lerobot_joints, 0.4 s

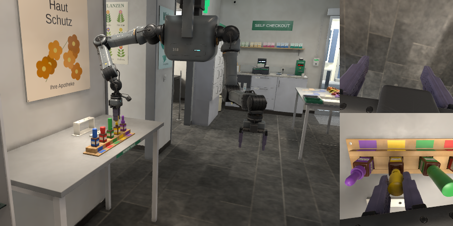R joints 26 81 -72 119 -51 -28 -161, 243 -397 1019, 0 0 -100, 99 13 0, 25. L joints 11 4 22 87 -1 -98 -22, 465 420 1026, 0 0 -100, 0 -100 0, 94. Torso joints 695. Base. Camera 1745 386 1473, -93 -27 -24, -29 96 3
{"right_j1.pos": 25.9, "right_j2.pos": 81.0, "right_j3.pos": -71.9, "right_j4.pos": 118.7, "right_j5.pos": -51.3, "right_j6.pos": -27.5, "right_j7.pos": -161.0, "right_grip.pos": 26, "left_j1.pos": 10.5, "left_j2.pos": 4.2, "left_j3.pos": 22.1, "left_j4.pos": 87.1, "left_j5.pos": -1.0, "left_j6.pos": -98.5, "left_j7.pos": -21.5, "left_grip.pos": 100, "t1.pos": 695.4, "forward.pos": 0.0, "left.pos": 0.0, "turn_left.pos": 0.0}

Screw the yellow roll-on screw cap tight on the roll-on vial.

{"right_j1.pos": 25.6, "right_j2.pos": 80.6, "right_j3.pos": -72.1, "right_j4.pos": 118.3, "right_j5.pos": -50.9, "right_j6.pos": -27.8, "right_j7.pos": -161.3, "right_grip.pos": 0, "left_j1.pos": 10.5, "left_j2.pos": 4.2, "left_j3.pos": 22.1, "left_j4.pos": 87.2, "left_j5.pos": -1.0, "left_j6.pos": -98.5, "left_j7.pos": -21.5, "left_grip.pos": 100, "t1.pos": 695.4, "forward.pos": 0.0, "left.pos": 0.0, "turn_left.pos": 0.0}
